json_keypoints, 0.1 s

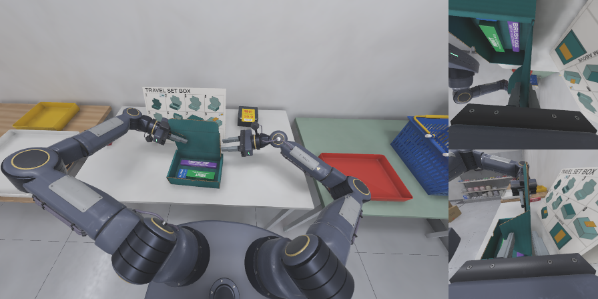R 472 49 165, 0 96 -28, 100 0 0, 37. L 484 230 169, 0 -88 -47, 100 0 0, 11. Base. Camera 46 8 710, 59 6 -80, 10 -99 0
{"right": {"points": [472.1, -66.4, 198.9, 443.4, 48.6, 165.3, 499.9, 48.9, 165.2]}, "left": {"points": [483.9, 336.5, 224.4, 499.6, 230.3, 168.6, 468.6, 230.3, 168.5]}, "base": [0.0, 0.0, 0.000]}

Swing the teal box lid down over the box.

{"right": {"points": [473.2, -66.2, 198.1, 439.9, 49.1, 165.5, 505.4, 49.4, 165.3]}, "left": {"points": [483.3, 335.8, 223.6, 497.7, 229.6, 167.8, 469.0, 229.6, 167.7]}}
